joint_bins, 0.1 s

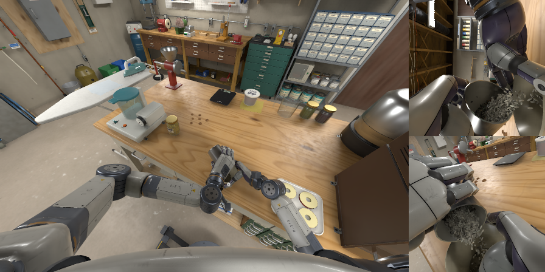R joints -15 22 -9 113 -124 40 -156, 437 -106 47, 7 82 -57, 100 -8 0, 96, tips 15 -21 118, 22 109 122, 4 108 124, -12 104 121, -28 102 104. L joints 49 15 -101 110 -35 -80 43, 474 -82 125, 83 17 -52, -43 81 -41, 67, tips 16 -6 124, 21 -88 126, 4 -87 125, -13 -82 122, -28 -84 109. Torso joints 851. Base. Head -1 48. Camera 129 -2 661, 67 -1 -74, -2 -100 0

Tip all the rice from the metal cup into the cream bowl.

128 128 128 128 128 128 128 255 128 128 128 128 128 128 128 128 128 128 128 128 128 128 128 129 128 123 127 121 130 125 138 128 128 128 128 128 128 128 128 128 128 128 128 128 128 128 128 128 128 128 128 128
